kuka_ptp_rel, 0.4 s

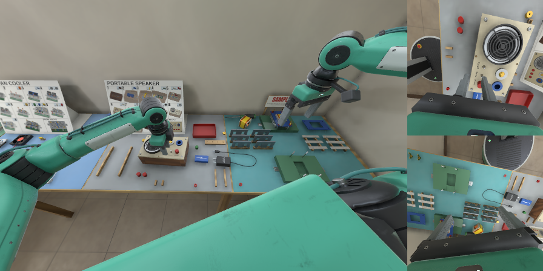R joints 24 116 -17 129 114 -82 28, 356 -456 296, 0 0 -100, 0 100 0, 110. L joints 74 20 -79 105 77 -100 148, 509 6 130, 0 1 -100, 91 -41 -1, 30. Torso joints 629. Base. Head -20 49. Camera 128 -29 615, 62 -23 -75, -34 -94 0

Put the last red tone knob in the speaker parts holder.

R: PTP_REL {A1 -0.13, A2 0.00, A3 0.21, A4 0.06, A5 0.02, A6 -0.03, A7 0.14}
L: PTP_REL {A1 -1.63, A2 -4.97, A3 -1.60, A4 -5.06, A5 -2.80, A6 1.62, A7 -0.03}
